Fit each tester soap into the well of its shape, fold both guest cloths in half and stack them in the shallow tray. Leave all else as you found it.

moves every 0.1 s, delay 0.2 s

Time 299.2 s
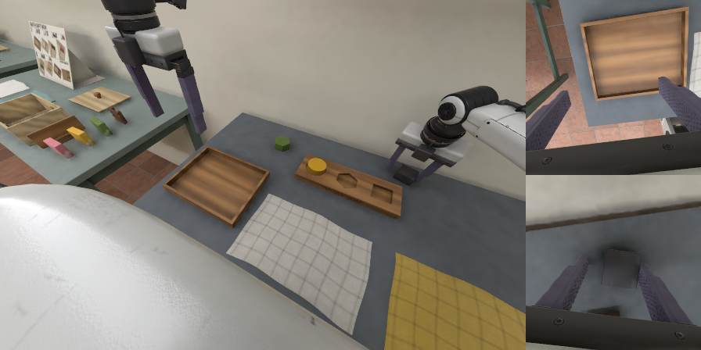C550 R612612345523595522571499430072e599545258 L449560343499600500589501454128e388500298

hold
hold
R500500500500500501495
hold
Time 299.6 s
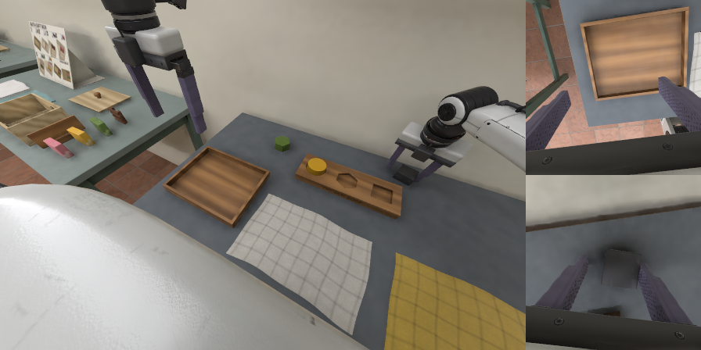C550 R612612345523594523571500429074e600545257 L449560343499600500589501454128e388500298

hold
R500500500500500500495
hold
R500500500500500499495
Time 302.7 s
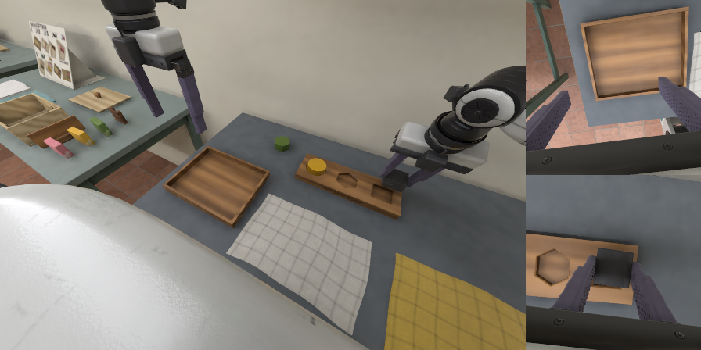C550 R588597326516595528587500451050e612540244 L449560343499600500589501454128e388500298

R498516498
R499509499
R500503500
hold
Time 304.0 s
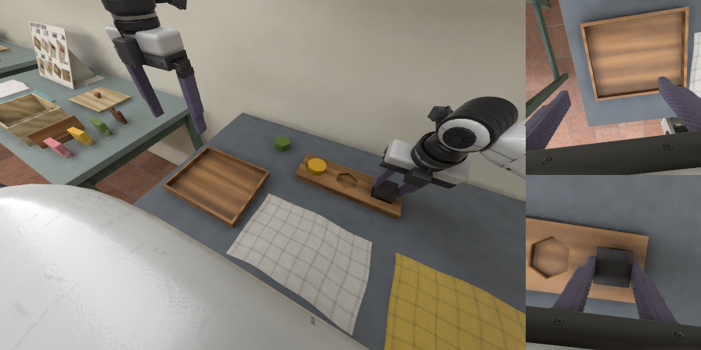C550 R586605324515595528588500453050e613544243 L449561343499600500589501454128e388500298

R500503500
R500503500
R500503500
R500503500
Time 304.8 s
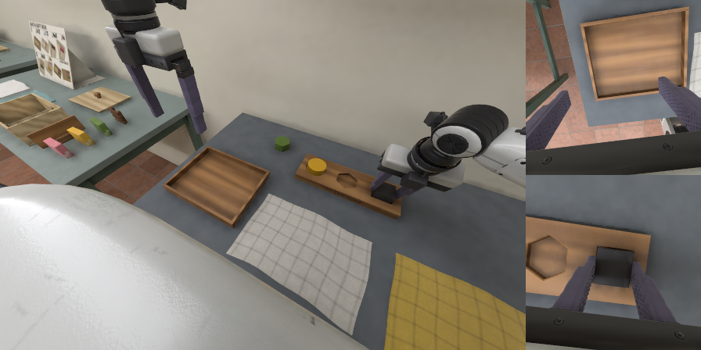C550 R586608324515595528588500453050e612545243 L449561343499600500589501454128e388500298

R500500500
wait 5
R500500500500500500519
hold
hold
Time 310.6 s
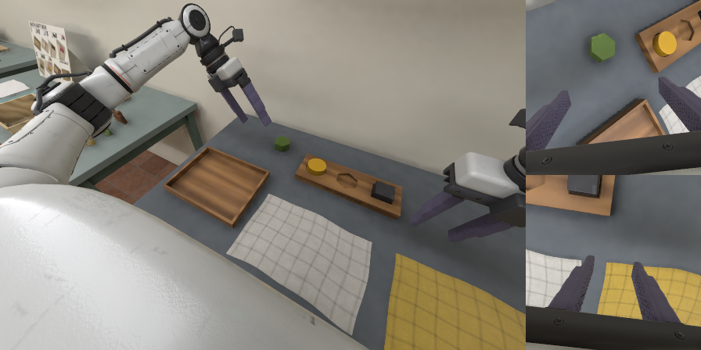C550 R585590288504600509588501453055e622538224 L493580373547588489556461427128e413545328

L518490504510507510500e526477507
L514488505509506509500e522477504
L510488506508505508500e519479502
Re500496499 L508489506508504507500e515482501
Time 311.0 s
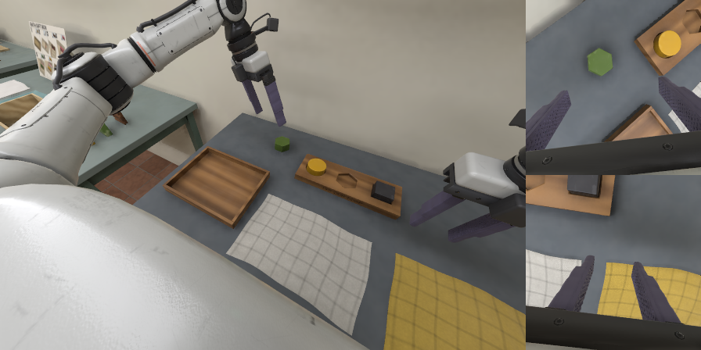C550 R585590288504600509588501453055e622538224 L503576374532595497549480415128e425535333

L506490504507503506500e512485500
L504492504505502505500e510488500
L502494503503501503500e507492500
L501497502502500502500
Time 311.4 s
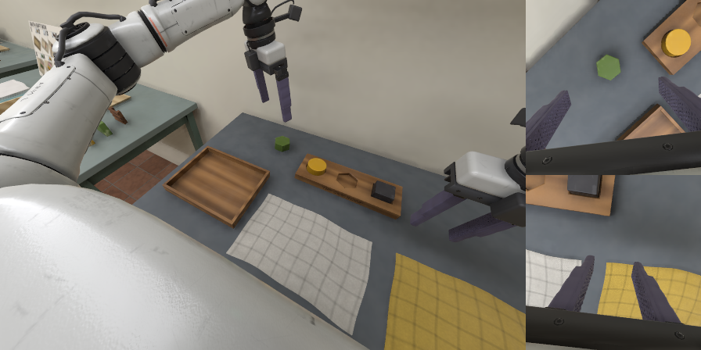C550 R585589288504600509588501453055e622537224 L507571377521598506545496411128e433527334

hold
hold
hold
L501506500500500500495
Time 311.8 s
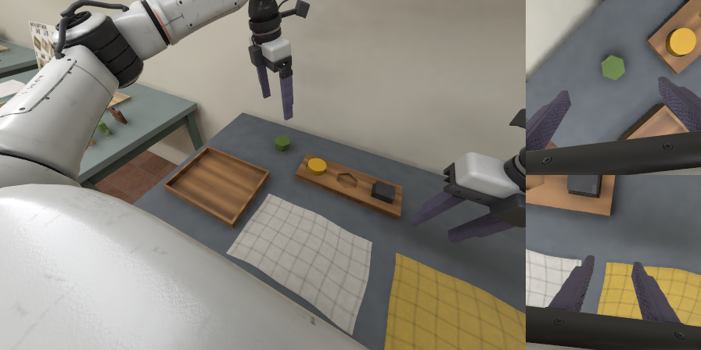C550 R585590288504600509588501453055e622537224 L508570377517598509544500410128e435525333

L502513501500500500484
L504520502
L506525502500499499472
L506529502
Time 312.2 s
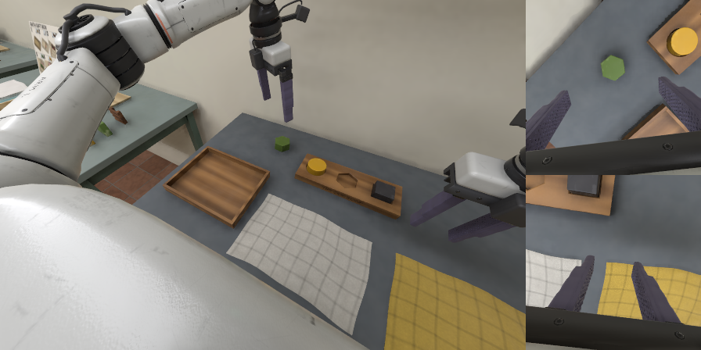C550 R585590288504600509588501453055e622537224 L508572378517598509545501410128e435526334

L505530503500499500489
L506531503
L507531503500499500489e505510501
L506530503
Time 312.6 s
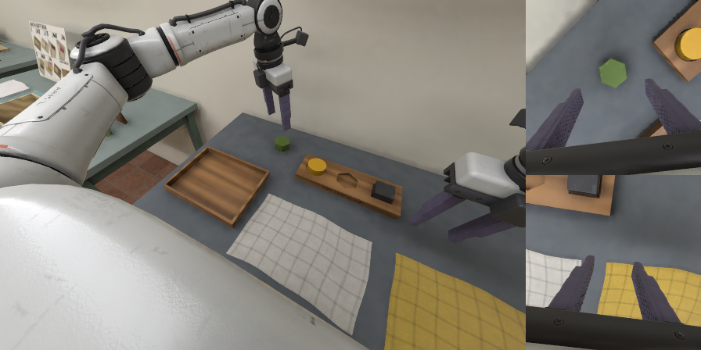C550 R585589288504600509588501453055e622537224 L511584379518598509546500411089e436532334

L506529503500499499497
L506530502
L505528503
L504522503501500500500
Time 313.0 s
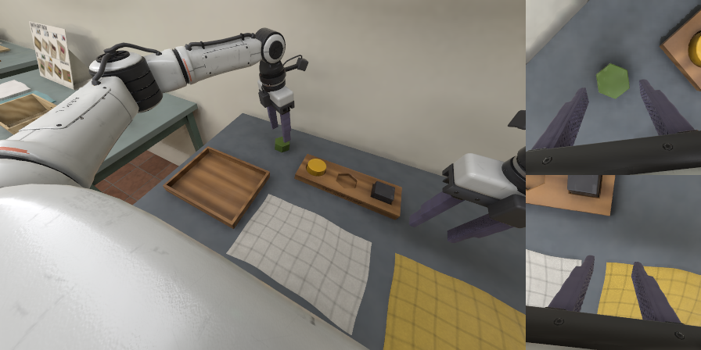C550 R585590288504600509588501453055e622538224 L513598380518598509547500412075e438537335

L503515501
L502508500
L500502501500500500503
hold
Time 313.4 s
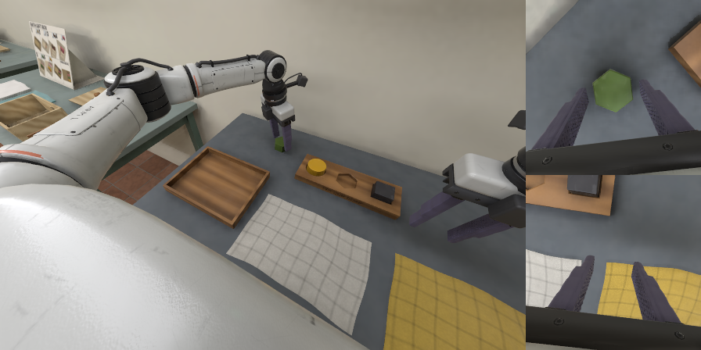C550 R585590288504600509588501453055e622538224 L515608381518598509547500412075e440542335

hold
hold
L500500500500500500496
hold
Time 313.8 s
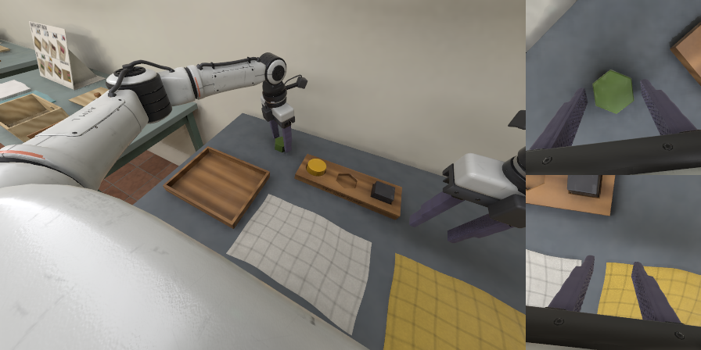C550 R585590288504600509588501453055e622538224 L515609381518598509547500412078e440542335

hold
L500500499500500500505
L500500499500500500505
L500500500500500500505
L500500501500500500505
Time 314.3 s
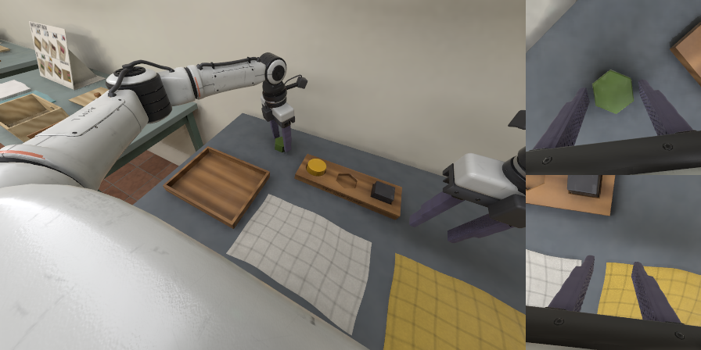C550 R585590288504600509588501453055e622538224 L515609381518598509547500412073e440542335

L501500500500500500505
L500500500500500500505
L500500500500500500505
L500500500500500500505
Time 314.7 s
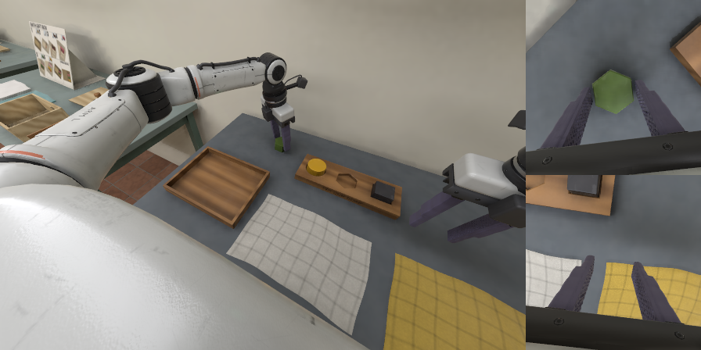C550 R585590288504600509588501453055e622538224 L515609381518598509547500412063e440542335

L500500500500500500505
L500500500500500500505
hold
L500500500500500500505
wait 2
Re500504501 L500492499
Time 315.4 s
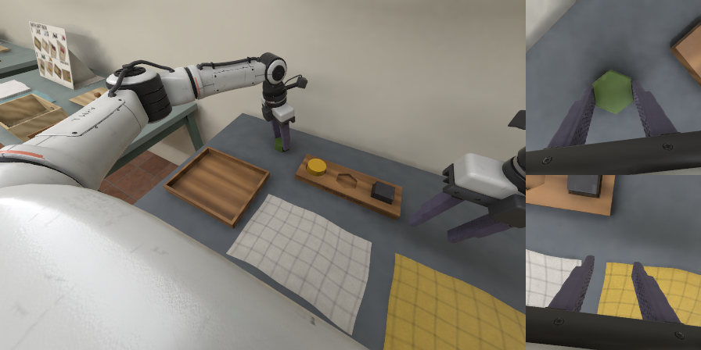C550 R585590288504600509588501453055e622538224 L515609381518598510547500412053e440542335

L499484498
L499476497
L501473496
L504477495500497500500
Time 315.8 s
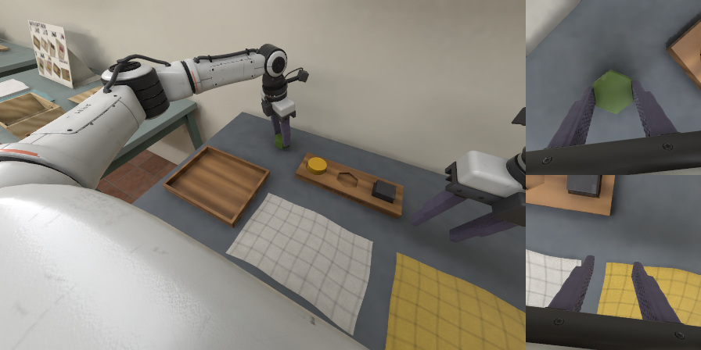C550 R585589288504600509588501453055e622537224 L515603380518598510547500412053e440540335

L508483492500494500500
L514487488500492500500
L519489483500492500500
L523490478500491500500
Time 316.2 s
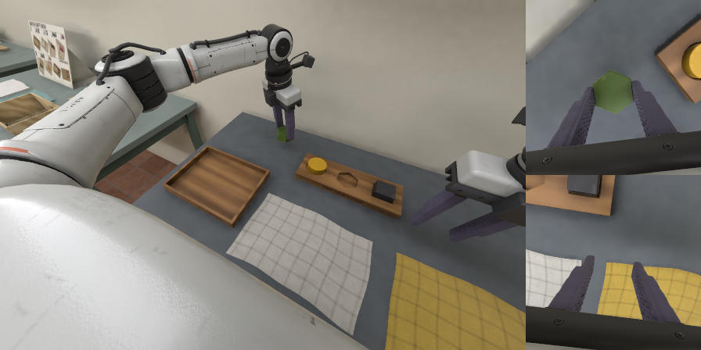C550 R585589288504600509588501453055e622537224 L518594378517598511552500415053e440536335

L526491475500491500500
L528494474499491500500
L529495474499491500500e524493498
L528497474500492500500e522493497
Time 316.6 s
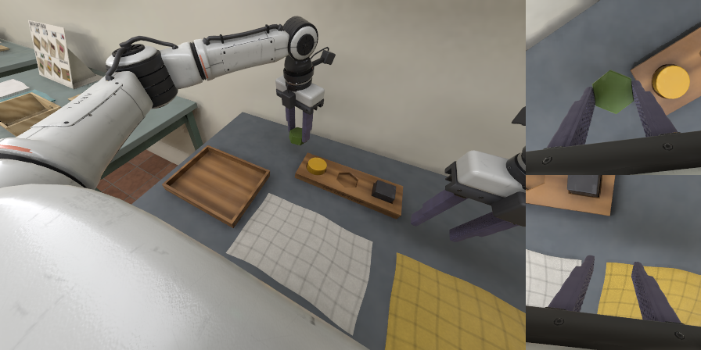C550 R585589288504600509588501453055e622537224 L528590368515598513563500423053e446534335

L527498474500492500500e522495496
L526500475500492500500
L526500475500492499500
L527501474500492499500
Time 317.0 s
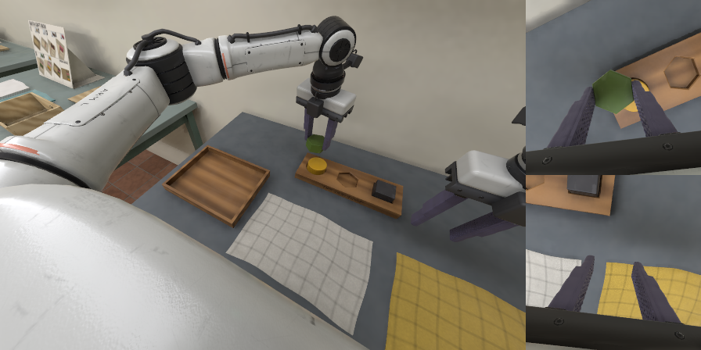C550 R585589288504600509588501453055e622537224 L541589356513598515573500432053e456532334

L527502472500492500500
L526503473500493500500
L524503475500493500500e524497490
L520504479500492499500
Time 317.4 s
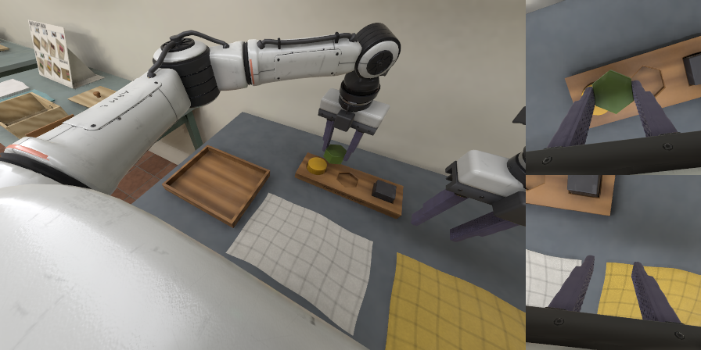C550 R585589288504600509588501453055e622537224 L553589345512598517581500441053e468531331

L517505483500493499500
L511512489500495500500
L506517493
L503519496
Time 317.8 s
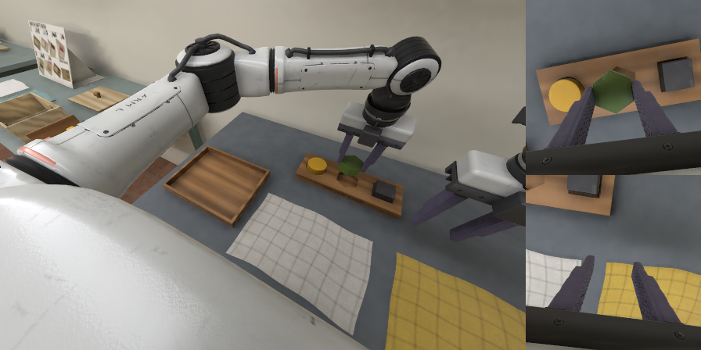C550 R585589288504600509588501453055e622537224 L561592336510598518587500450053e477531327

L502517499
L501510500
L500503500500499500500
hold
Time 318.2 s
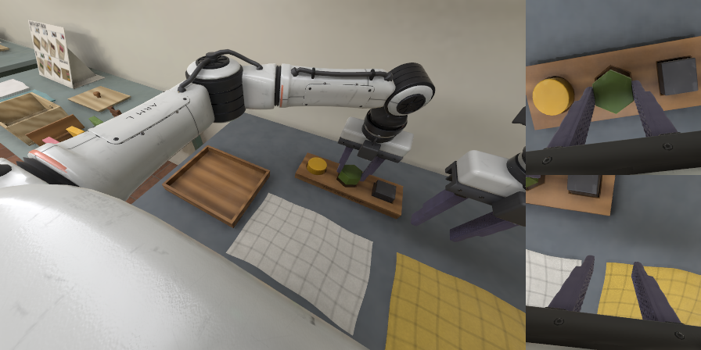C550 R585589288504600509588501453055e622537224 L562600335510598518587500451053e480535326

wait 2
L501501500
L501502500
L500503500
L500503500
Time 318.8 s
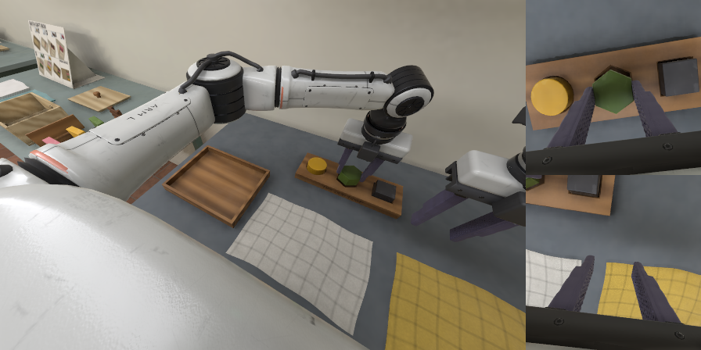C550 R585589288504600509588501453055e622537224 L563600335510598518588500452053e480536326

L500503500
L500503499
L500503499
L500503500
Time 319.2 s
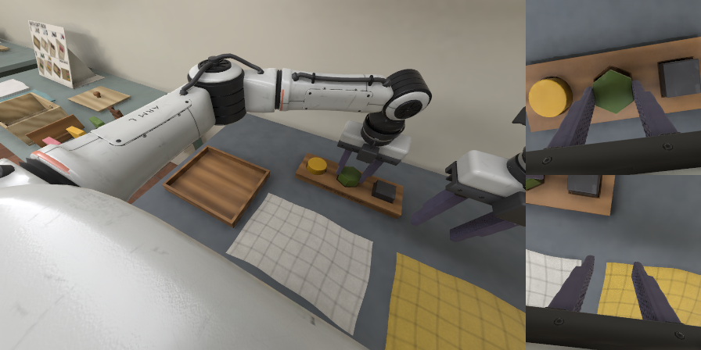C550 R585589288504600509588501453055e622537224 L563601335510598518588500452053e480537325

L500505500
L500500500
hold
hold
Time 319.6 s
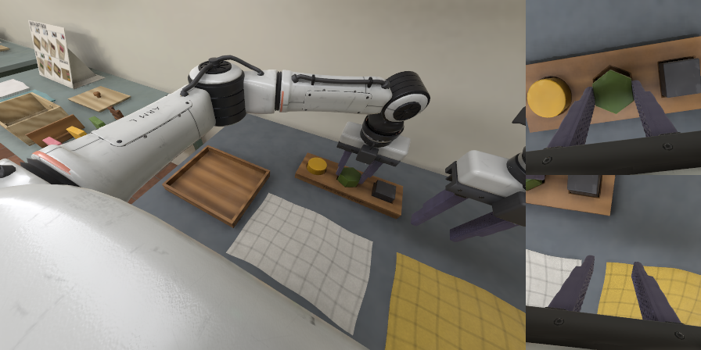C550 R585589288504600509588501453055e622537225 L563602335510598518588500452054e480537326

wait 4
L500499501
hold
L500500501
hold
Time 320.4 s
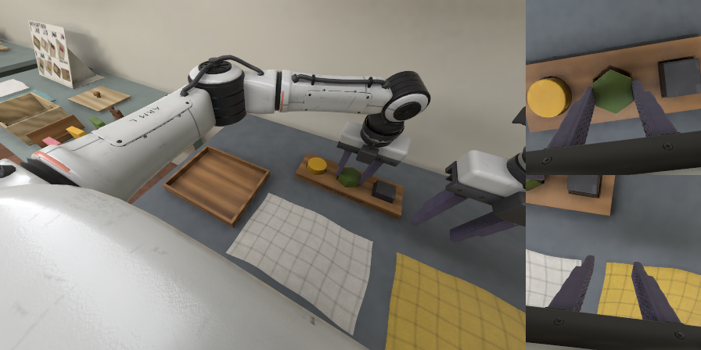C550 R585589288504600509588501453055e622537224 L563602335510598518588500452053e480537326

L500502500
L500502500
L500503500
L500504500
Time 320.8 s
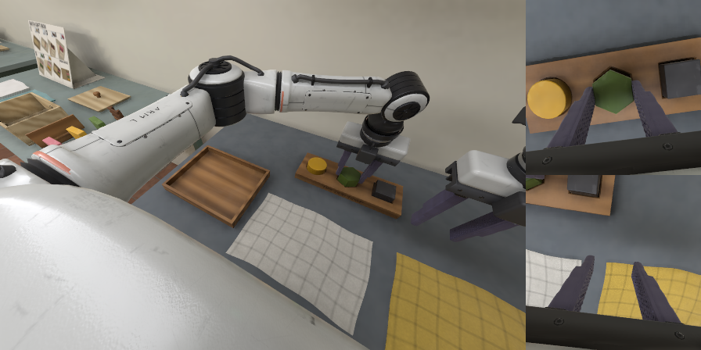C550 R585589288504600509588501453055e622537224 L563602335510598518588500452053e480537326

L500500500
hold
hold
hold
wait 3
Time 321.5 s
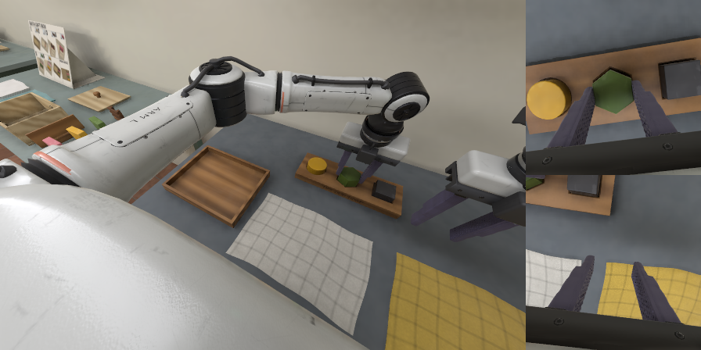C550 R585589288504600509588501453055e622537224 L563602335510598518588500452053e480537325

L499501500
L499502500
L499504500
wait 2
L499504499
L499504500
L499504499
L498504499
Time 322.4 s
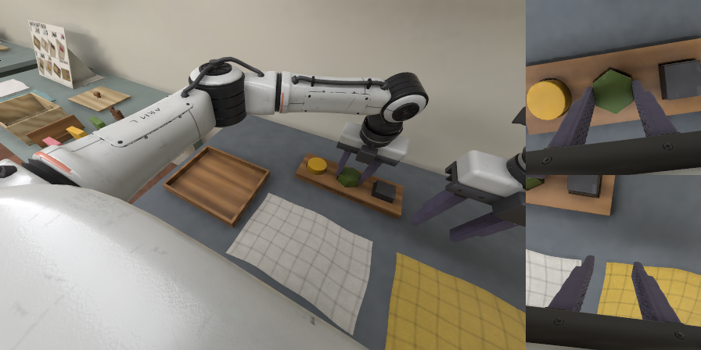C550 R585589288504600509588501453055e622537224 L563602336510598518588500452053e480538326

L498502499
L499502500
hold
L500502500500500500500
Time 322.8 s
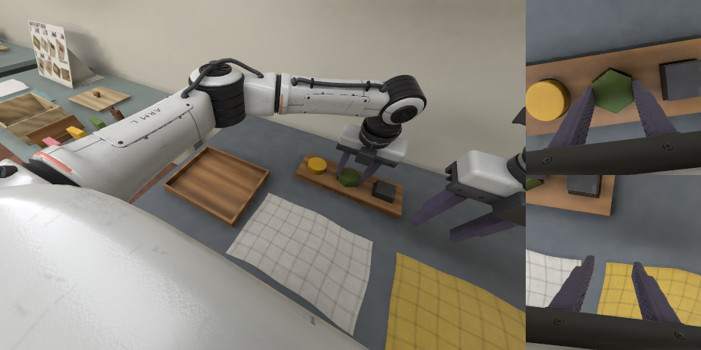C550 R585589288504600509588501453055e622537224 L563603336510598518588500452053e480538326

L500502500
L500503500
L500503500
L500504500
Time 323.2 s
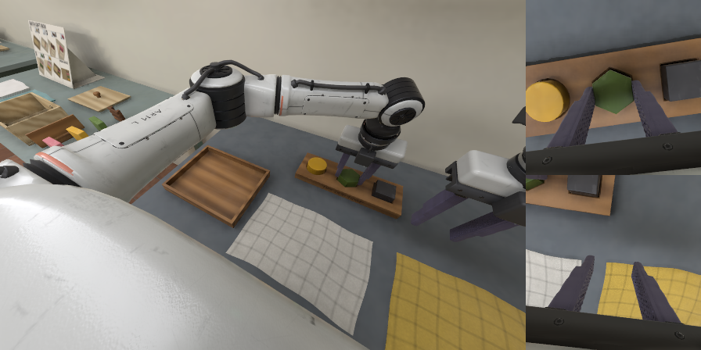C550 R585589288504600509588501453055e622537224 L563604336510598518588500452053e480539326

L500505500
hold
L500505500500500500500
hold
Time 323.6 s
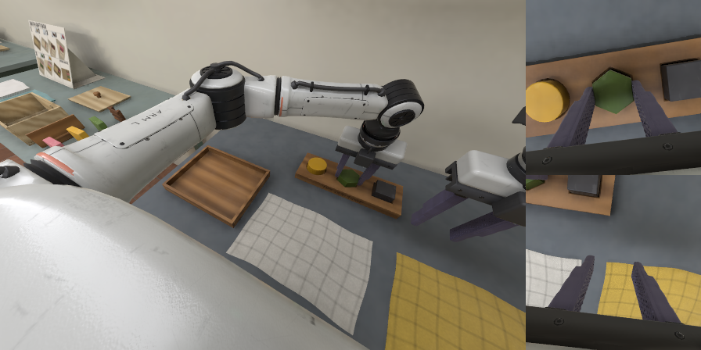C550 R585589288504600509588501453055e622537225 L563605336510598519588500452054e480539326

hold
L500504501
L500500500
hold
hold
